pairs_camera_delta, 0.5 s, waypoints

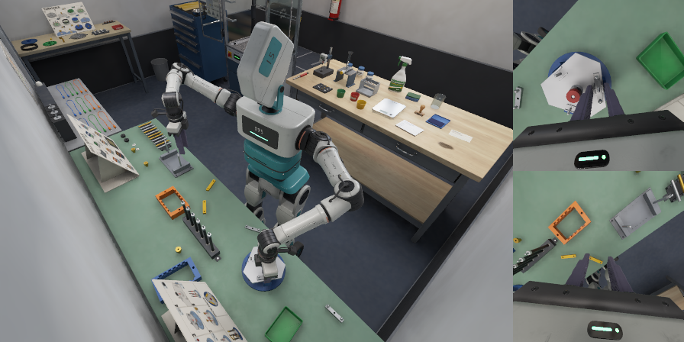R -347 -109 1271, 0 70 71, 10 -71 70, 43. L 38 408 1039, 0 71 71, 17 70 -69, 28. Base. Camera 1935, 0 -70 -71

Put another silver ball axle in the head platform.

R: position x=+0 y=+0 z=+0 | L: position x=-1 y=-31 z=-20 rotation rx=+0.0 ry=+0.5 rz=+0.6 grip=-1 | base forward=+0 left=+0 turn_left=+0.0
